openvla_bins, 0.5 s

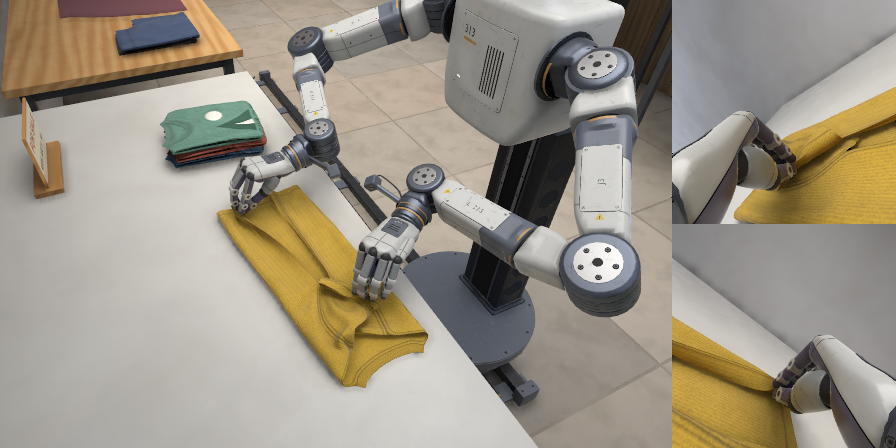R -195 -34 1007, -53 80 29, -67 -18 -72, 0, tips 13 38 125, 20 49 125, 4 51 125, -12 47 122, -28 49 109. L 43 113 837, -33 92 20, 47 -2 88, 0, tips 14 -38 125, 21 -50 126, 5 -49 126, -12 -47 122, -28 -49 109. Base. Camera 685, 0 -74 -67

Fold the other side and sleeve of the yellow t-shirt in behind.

128 128 128 128 128 128 0 128 128 128 128 128 128 128 128 128 128 128 128 128 128 128 124 130 127 128 128 129 1 128 128 128 128 128 128 128 128 128 128 128 128 128 128 128 128 128 128
